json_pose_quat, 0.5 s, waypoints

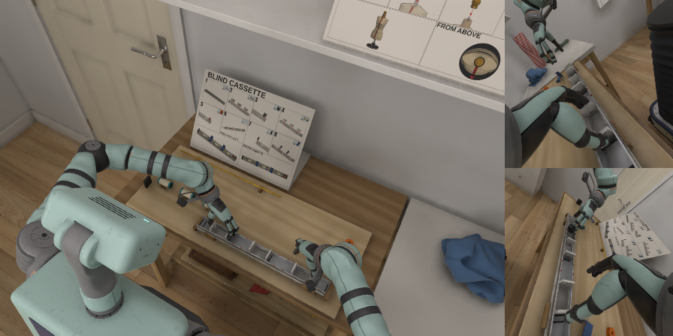R 442 -267 125, 0 0 -100, 53 85 0, 74, tips 13 -4 104, 17 81 107, 3 83 105. L 445 13 58, -18 0 -98, 0 100 0, 55, tips 13 -5 105, 18 -73 105, 4 -73 105. Base. Camera -36 -375 1128, 54 31 -78, 50 -87 0
{"right": {"position": [0.442, -0.267, 0.125], "rotation": [0.001, -0.277, -0.961, 0.000], "gripper": 0.074, "thumb": [0.013, -0.004, 0.104], "index": [0.017, 0.081, 0.107], "middle": [0.003, 0.083, 0.105]}, "left": {"position": [0.445, 0.013, 0.058], "rotation": [0.091, 0.002, -0.996, 0.001], "gripper": 0.055, "thumb": [0.013, -0.005, 0.105], "index": [0.018, -0.073, 0.105], "middle": [0.004, -0.073, 0.105]}, "base": [0.000, 0.000, 0.000]}

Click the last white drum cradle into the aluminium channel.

{"right": {"thumb": [0.013, -0.005, 0.104], "index": [0.018, 0.084, 0.105]}, "left": {"position": [0.445, 0.013, 0.063], "rotation": [0.091, 0.001, -0.996, 0.002], "gripper": 0.041, "thumb": [0.014, -0.034, 0.101], "index": [0.017, -0.055, 0.103], "middle": [0.003, -0.062, 0.103]}}
